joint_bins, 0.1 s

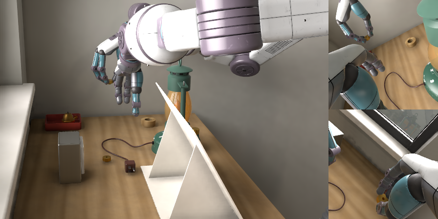R joints 41 47 -7 98 57 -75 -7, 728 -441 204, 5 2 -100, 94 34 5, 15, tips 21 40 153, 34 75 154, 9 76 154. L joints 102 15 -101 89 85 -40 1, 669 -222 176, 0 -1 -100, -28 96 -1, 101, tips 22 3 153, 34 -119 155, 9 -119 154. Torso joints 526. Base. Camera 724 1145 598, -11 -95 -30, -99 11 3

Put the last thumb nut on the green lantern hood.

128 128 128 128 128 128 128 1 129 128 128 128 128 128 128 128 128 119 126 135 113 144 120 92 218 128 128 128 128 128 128 128 128 128 128 128 128 128
